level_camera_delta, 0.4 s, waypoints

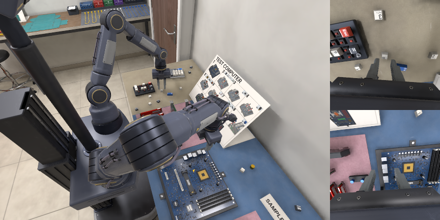R 157 639 384, 0 100 0, 31 0 -95, 47. L -39 730 865, 1 98 -19, 100 0 6, 28. Base. Camera 770, -2 74 67, 100 2 0

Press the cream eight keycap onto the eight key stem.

R499500500500500500500 L499525501500500500500 B500500500
